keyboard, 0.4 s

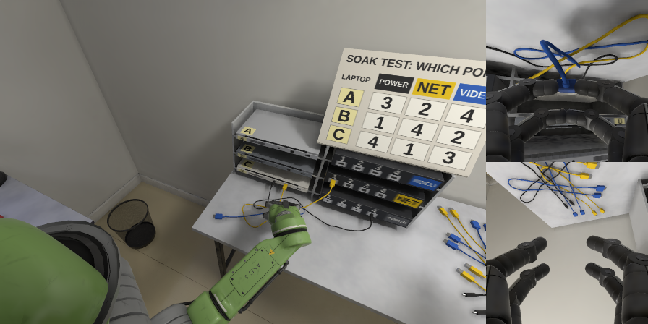R 666 394 121, 53 66 53, -71 0 70, 45, tips 18 -30 146, 18 31 146, -18 31 146, -18 -31 147. L 131 608 446, 9 64 76, -99 0 12, 14, tips 19 14 130, 18 -16 130, -18 -5 129, -18 5 129. Base. Head 25 41. Camera 1504, 0 66 75, 100 0 0

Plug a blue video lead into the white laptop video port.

R> x1 L> d45 f20 w32 i1 e15 x14
